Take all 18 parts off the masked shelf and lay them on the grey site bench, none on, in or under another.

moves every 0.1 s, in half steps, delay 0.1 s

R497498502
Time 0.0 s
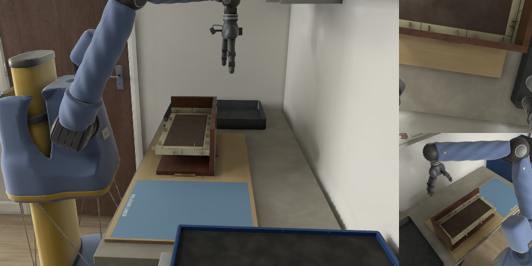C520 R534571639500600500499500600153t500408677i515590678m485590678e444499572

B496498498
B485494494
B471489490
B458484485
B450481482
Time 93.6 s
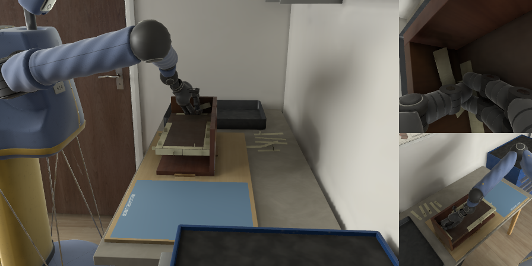C520 R499629669545571554472568433000t500498674i515506677m485503675e464532519

R496494505m500495498
hold
hold
hold
R497496507
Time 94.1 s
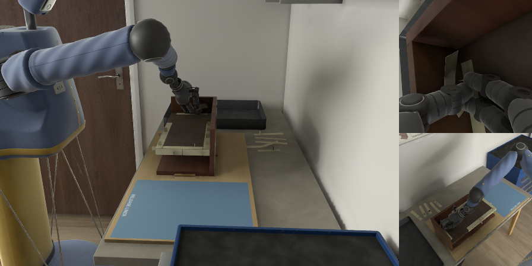C520 R499629669545572554472568433000t500499674i515507677m485501674e464532519

R497494507
R499492506m500495498
R498488504
R498486504
R497484502e495488496
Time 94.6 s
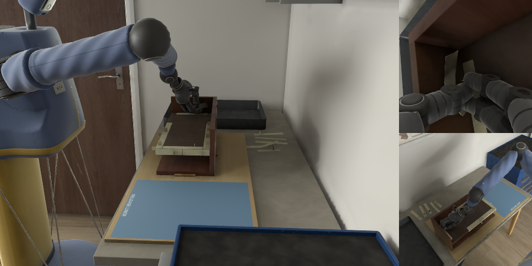C520 R499627669545572554472568433000t500499673i515507677m485501675e464531519

R497480500
R496476498
R495474493t500508496i500489496m500497499
R498472490t500499500i500495499m500505502
R499470488i500496499
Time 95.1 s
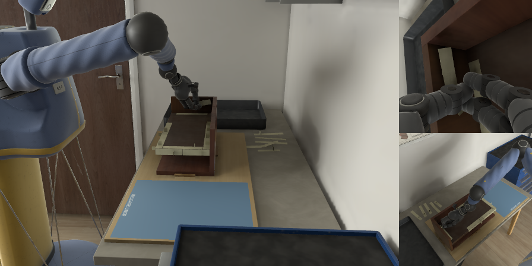C520 R498622667545571554472568433000t500498674i515507677m485498674e461526517

R499472491
R500470493t500502499i500494498m500504502
R500470493t500504498i500492497m500502501
R498470494t500505498m500501501
R498472494t500506498i500492497
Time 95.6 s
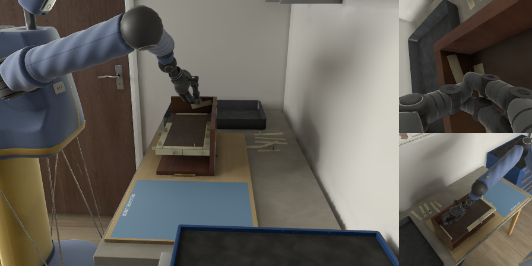C520 R498614664545571554472568433000t500497674i515506678m485499674e459522513

R499480496t500501499i500495498m500504502
R499486498t500496501i500499500m500508503e493490493
Rt500494501i500501500m500510503e496494498
Ri500499500
R498498501
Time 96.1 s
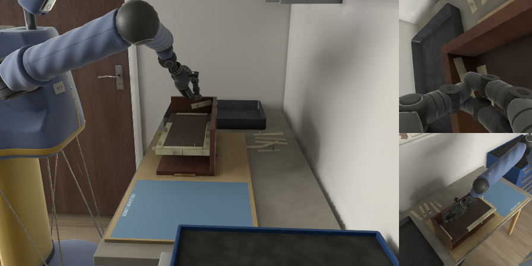C520 R498610663545571554472568433000t500496674i515507678m485499674e457519513

Rt500495501
Rt500494501m500511504
Rt500486502i500507500m500519505
R497500502t500475503i500515500m500527505
R497502502t500469503i500530501m500543506
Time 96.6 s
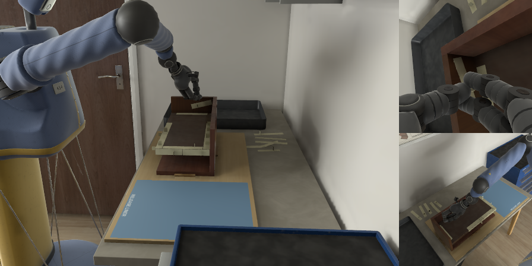C520 R498610663545571554472568433000t500495672i515509678m485498672e457519512

R497504500t500463504i500526501
R496506498t500480500i500518500
R496508498t500491500m500508500
R496508498t500499500m500501499
R494508499m500499500
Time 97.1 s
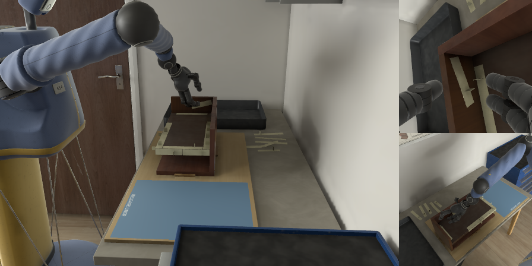C520 R498612662545571554472568433059t500458676i515537678m485540679e457521512

R494506499t500502501m500498500
R496506501
R497506500t500502501i500499500
R497504500m500499500
R497502500t500501500
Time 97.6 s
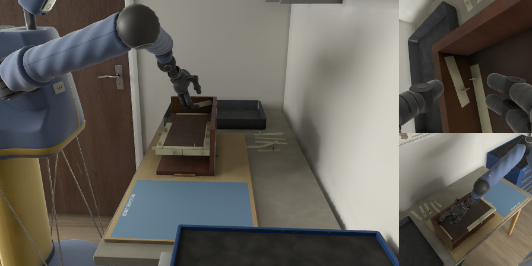C520 R497615661545572554472568433055t500460677i515537678m485538679e458522511

Rm500499500
Rt500501500
Rm500498500
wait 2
R497498502496496498500t500505500i500496500m500495500
R497498502495492496500t500513500i500488500m500487500
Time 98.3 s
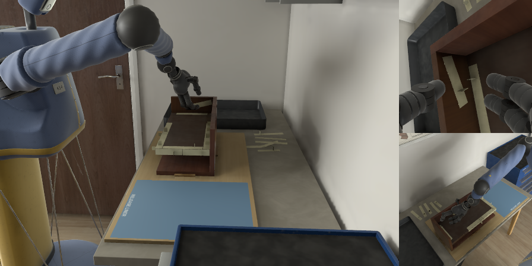C520 R497615661545572554472568432053t500462677i515537678m485536679e458522511

R498498504491488494500i500488500m500487500
R498498504487482492500t500513500i500488500m500487500
R496498505483476490500t500503499i500498499m500497499
R496500505482472488500t500511496i500492497m500491497
R499500506481470487500t500501500i500498500m500498500e497482509
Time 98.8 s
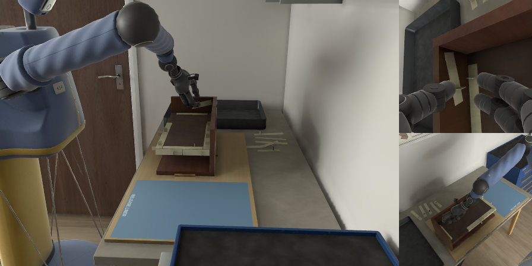C520 R497615661542574553486563423024t500477677i515523678m485522679e457520512

R499498506481470487500t500509498i500493499m500492498
R496496505482470488500t500513495i500490497m500489496
R496498505482470488500t500499500i500501500m500500501
R498500504482470488500t500503500i500497500m500497500
R499500506483470490500t500491504i500504503m500507503
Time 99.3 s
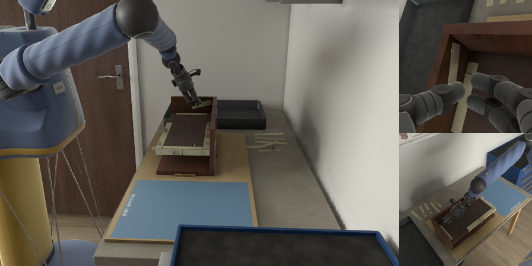C520 R497616662536578551516548414002t500489672i515515675m485512675e457515516

R497500507485470489500m500504501
R497500507485468489500t500495502
R497500507485468489500e498482514
R497500507485468489500
R497500507485468489500
